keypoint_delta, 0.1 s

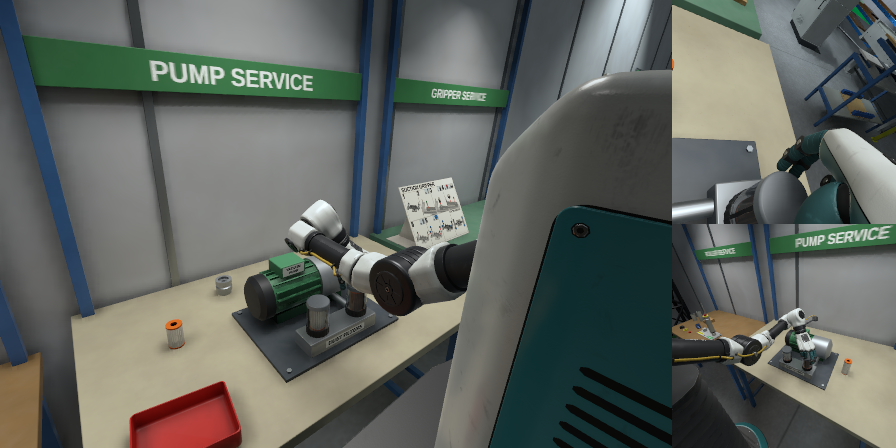R 76 459 760, 0 100 0, 100 0 5, 63, tips 15 8 124, 23 86 126, 6 86 126, -10 40 66, -22 39 59. Base. Camera 593, 1 35 94, 100 -4 0

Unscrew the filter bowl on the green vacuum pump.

R499500501505500498496500499t500502500i500500500m500497500r500500500l501500499 B500500500
